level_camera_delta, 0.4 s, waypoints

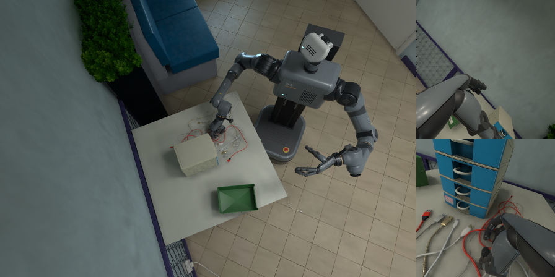R -53 1572 580, 24 92 -30, -92 11 -39, 6, tips 17 30 107, 25 62 109, 6 44 75, -13 40 67. L 353 1171 300, -88 16 45, 46 -2 89, 96, tips 17 13 122, 29 -106 124, 6 -107 125, -18 -107 121. Camera 1585, -8 94 33, 100 8 0

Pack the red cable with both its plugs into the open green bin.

R502520500500500500501t500500500i500500499m500500500r500499500 L500500500
